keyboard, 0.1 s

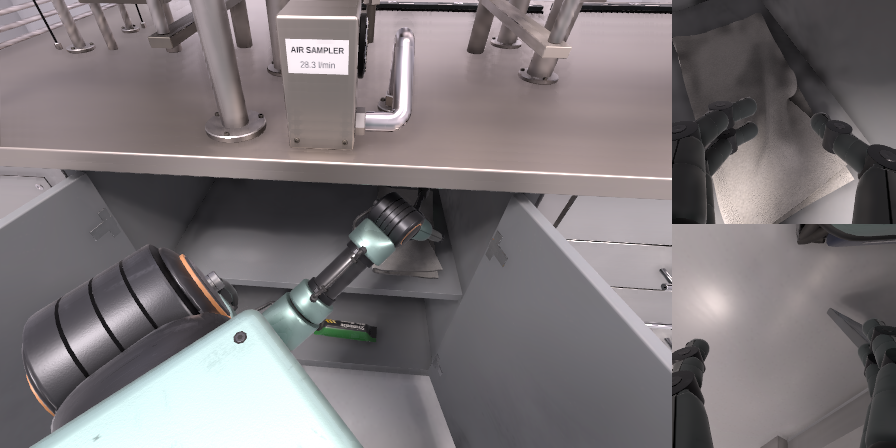R 364 672 -86, 0 100 0, -64 0 76, 126, tips 0 -75 146, 12 74 147, -12 74 147. L 190 529 535, 40 68 61, 81 5 -58, 45, tips 0 32 145, 12 -31 146, -12 -30 146. Head 50 44. Camera 1021, 0 70 72, 100 0 0

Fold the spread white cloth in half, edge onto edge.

L> d9 f11 s9 k1 e3 j3
